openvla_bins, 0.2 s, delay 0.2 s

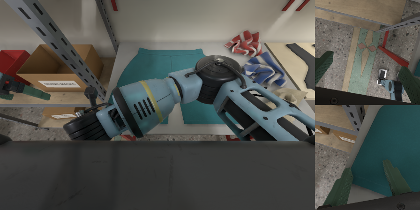R -198 38 419, -28 -8 96, 87 -45 22, 52. L -412 -27 328, 0 26 97, 100 0 0, 110. Base. Head 0 63. Camera 1191, 0 -46 -89

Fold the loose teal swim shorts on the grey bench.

127 131 134 128 128 128 121 128 128 128 128 128 128 255 128 128 128 128 128
